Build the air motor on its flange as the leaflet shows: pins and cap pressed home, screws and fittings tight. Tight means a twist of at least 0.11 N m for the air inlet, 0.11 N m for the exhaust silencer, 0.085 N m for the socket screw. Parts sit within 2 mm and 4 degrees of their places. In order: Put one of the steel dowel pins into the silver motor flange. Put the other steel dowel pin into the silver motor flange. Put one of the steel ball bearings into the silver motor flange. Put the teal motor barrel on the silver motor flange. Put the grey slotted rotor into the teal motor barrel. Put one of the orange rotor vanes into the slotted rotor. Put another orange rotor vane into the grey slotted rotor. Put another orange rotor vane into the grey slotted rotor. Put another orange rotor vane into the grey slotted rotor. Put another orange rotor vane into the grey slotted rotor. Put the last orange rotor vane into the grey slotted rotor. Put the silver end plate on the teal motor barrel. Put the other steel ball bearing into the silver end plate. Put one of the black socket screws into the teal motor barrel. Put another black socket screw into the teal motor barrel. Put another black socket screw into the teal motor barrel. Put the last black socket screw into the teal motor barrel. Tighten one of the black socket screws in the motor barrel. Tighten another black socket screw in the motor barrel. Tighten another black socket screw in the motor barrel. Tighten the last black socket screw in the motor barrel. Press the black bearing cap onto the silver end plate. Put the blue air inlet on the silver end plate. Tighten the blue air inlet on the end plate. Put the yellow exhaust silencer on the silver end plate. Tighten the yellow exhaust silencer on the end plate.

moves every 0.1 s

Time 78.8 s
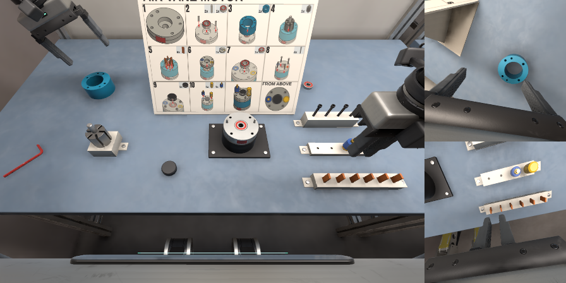C558 R569579295501600500600499501017e628525255 L413580372527596508409528471110e401528295 E500557

L491517499496495514500
L490519498495495515500
L490522497495495514500
L492524497496495511500
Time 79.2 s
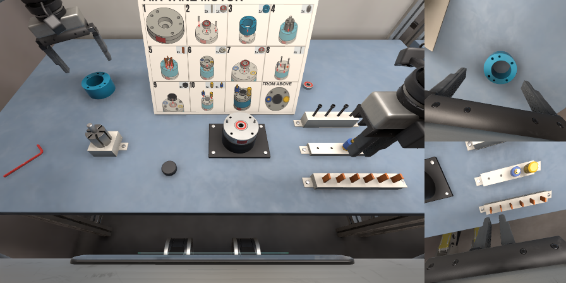C558 R569580296501600500600499501017e628525255 L409588371506600502408506462110e405529298 E500557

L495522498498497506500
L498519499499499502500
L499513501
L500508501
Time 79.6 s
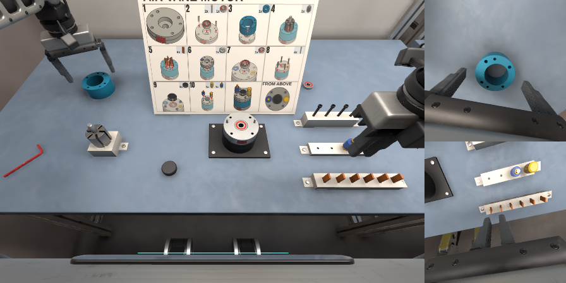C558 R569579296501600500600499501017e628525255 L407597371500600500408500460110e407533299 E500557

L500504500
L500501500
hold
hold
L501502500
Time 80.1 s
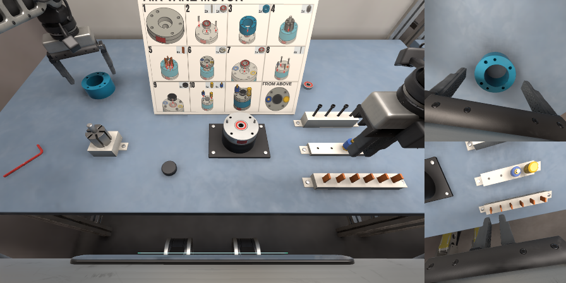C558 R569580295501600500600499501017e628525255 L407598371500600500408500460110e407533299 E500557

L501505500500500500494
L500509501
L500512502500500500490
L500514501
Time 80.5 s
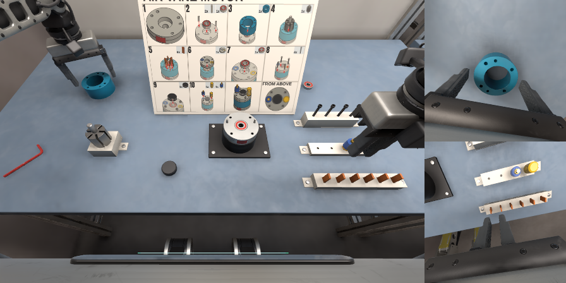C558 R569580295501600500600499501017e628525255 L408601371500600500408500460100e409535300 E500557

L500514500
L499511500
L499507499
L500503499
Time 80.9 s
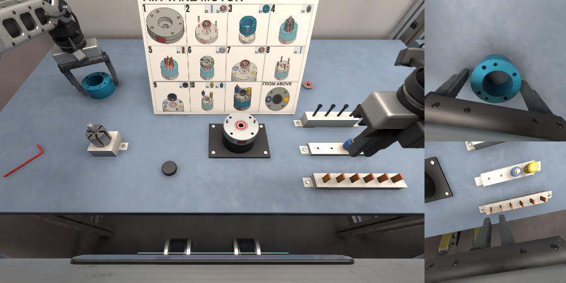C558 R569580295501600500600499501017e628525255 L407606371500600500408500460100e410537300 E500557

L500501500500500500503
L500500500
L500500500500500500495
hold
